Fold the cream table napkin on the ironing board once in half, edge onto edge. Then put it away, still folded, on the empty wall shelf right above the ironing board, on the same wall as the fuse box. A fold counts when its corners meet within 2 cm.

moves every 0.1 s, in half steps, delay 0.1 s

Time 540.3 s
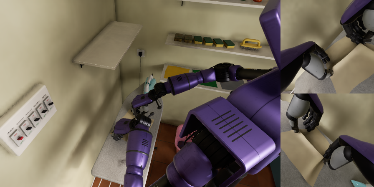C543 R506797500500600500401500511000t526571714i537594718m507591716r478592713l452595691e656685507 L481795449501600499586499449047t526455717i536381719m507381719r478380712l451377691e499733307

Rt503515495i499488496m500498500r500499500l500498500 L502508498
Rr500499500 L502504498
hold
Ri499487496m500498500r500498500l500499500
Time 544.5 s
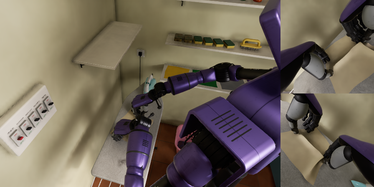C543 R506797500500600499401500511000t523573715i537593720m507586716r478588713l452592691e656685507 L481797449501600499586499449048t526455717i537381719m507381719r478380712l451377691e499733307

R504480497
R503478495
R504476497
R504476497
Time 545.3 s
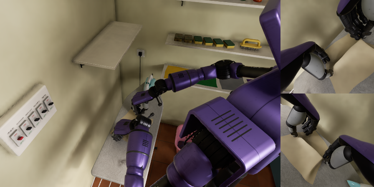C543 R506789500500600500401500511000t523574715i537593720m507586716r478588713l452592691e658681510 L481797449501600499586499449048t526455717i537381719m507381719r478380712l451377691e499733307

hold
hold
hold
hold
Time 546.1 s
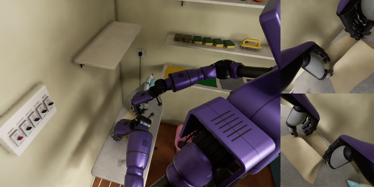C543 R506789500500600499401500511000t522574714i537593720m507586716r478588713l452592691e657681510 L481797449501600499586499449048t526455717i537381719m507381719r478380712l451377691e499733307

hold
hold
hold
hold
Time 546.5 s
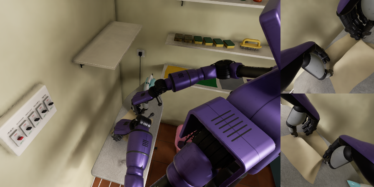C543 R506789500500600499401500511000t522574714i537593720m507587716r478588713l452592691e657681510 L481797449501600499586499449048t526455717i537381719m507381719r478380712l451377691e499733307

hold
hold
hold
hold
hold
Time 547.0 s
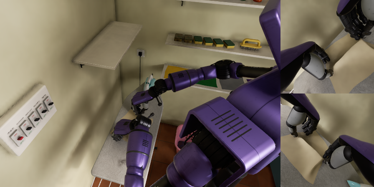C543 R506789500500600499401500511000t522574714i537593720m507587716r478588713l452592691e657681510 L481797449501600499586499449048t526455717i537381719m507381719r478380712l451377691e499733307

hold
hold
hold
hold
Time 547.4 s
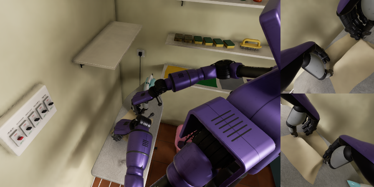C543 R506789500500600499401500511000t522575714i537593720m507587717r478588713l452592691e657681510 L481797449501600499586499449048t526455717i537381719m507381719r478380712l451377691e499733307

hold
hold
hold
hold
hold
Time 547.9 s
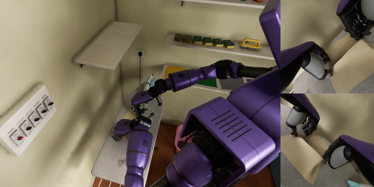C543 R506789500500600499401500511000t522575714i537593720m507587717r478588713l452592691e657681510 L481797449501600499586499449048t526455717i537381719m507381719r478380712l451377691e499733307

hold
hold
hold
hold
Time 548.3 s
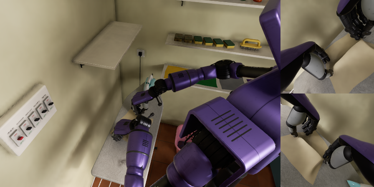C543 R506789500500600499401500511000t522575714i537593720m507587717r478588713l452592691e657681510 L481797449501600499586499449048t526455717i537381719m507381719r478380712l451377691e499733307

hold
hold
hold
hold
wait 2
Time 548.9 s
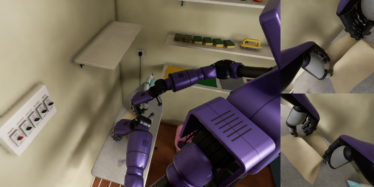C543 R506789500500600499401500511000t521575714i537593720m507587717r478588713l452592691e657681510 L481797449501600499586499449048t526455717i537381719m507381719r478380712l451377691e499733307

hold
hold
hold
hold
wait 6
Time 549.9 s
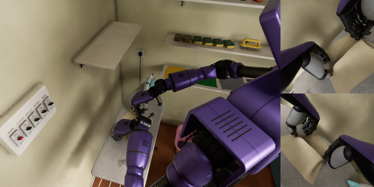C543 R506789500500600499401500511000t521575714i537593720m507587717r478588713l452592691e657681510 L481797449501600499586499449048t526455717i537381719m507381719r478380712l451377691e499733307

hold
hold
hold
hold
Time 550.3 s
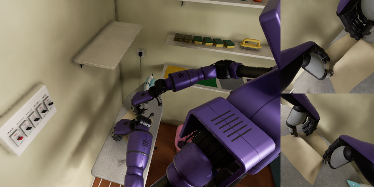C543 R506789500500600499401500511000t521575714i537593720m507587717r478588713l452592691e657681510 L481797449501600499586499449048t526455717i537381719m507381719r478380712l451377691e499733307

hold
hold
hold
hold
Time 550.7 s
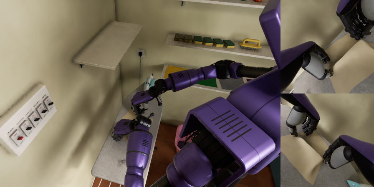C543 R506789500500600499401500511000t521575714i537593720m507587717r478588713l452592691e657681510 L481797449501600499586499449048t526455717i537381719m507381719r478380712l451377691e499733307

hold
hold
hold
hold
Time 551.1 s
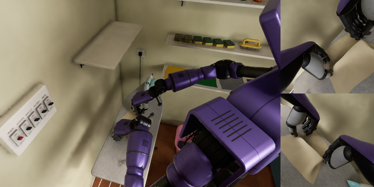C543 R506789500500600500401500511000t521575714i537593720m507587717r478588713l452592691e657681510 L481797449501600499586499449048t526455717i537381719m507381719r478380712l451377691e499733307

hold
hold
hold
Rt507510497i499487496m501499500 L505498497
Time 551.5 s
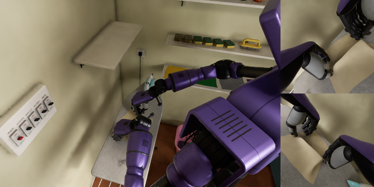C543 R506789500500600500401500511000t521575714i537593720m507588717r478588713l452592691e657681510 L481797449501600499586499449048t526455717i537381719m507381719r478380712l451377691e499733307

Rt506507498i499489496 L509498494
Rt506505499i499490496m500500501 L513500491
Rt506504499 L516500489
Rt506503500i499491497 L516500489
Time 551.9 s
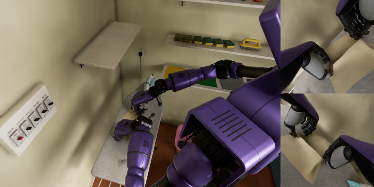C543 R506789500500600499401500511000t522574714i538592720m507588718r478588713l452592691e657681510 L483797448501600500586499449048t526455717i537381719m507381719r478380712l451377691e500733306

Rt505503500i499492498 L516500491
Rt505503500 L514498491
L514498491
L514500491
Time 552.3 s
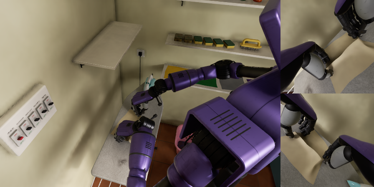C543 R506789500500600499401500511000t522572716i538591720m507588718r478588713l452592691e657681510 L486796446500600500586500450048t526455717i537381719m507381719r478380712l451377691e501734304

L513502491
hold
hold
L502498498
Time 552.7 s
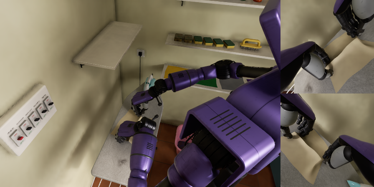C543 R506789500500600499401500511000t522572716i538591720m507588718r478588713l452592691e657681510 L488797445501600500586499450047t526455717i537381719m507381719r478380712l451377691e502734303

hold
hold
L502492498
L502484500
L502474502
